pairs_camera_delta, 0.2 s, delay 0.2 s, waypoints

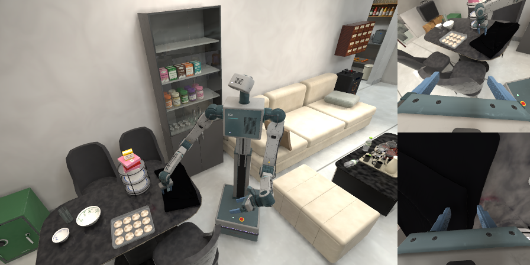R -270 498 1719, -1 74 67, -88 32 -36, 60. L 222 448 1225, -75 39 54, 47 -25 84, 110. Camera 2162, -8 -83 -55

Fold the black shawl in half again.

R: position x=+1 y=+11 z=+1 rotation rx=-0.1 ry=-0.2 rz=+0.4 grip=-7 | L: position x=+0 y=+1 z=-1
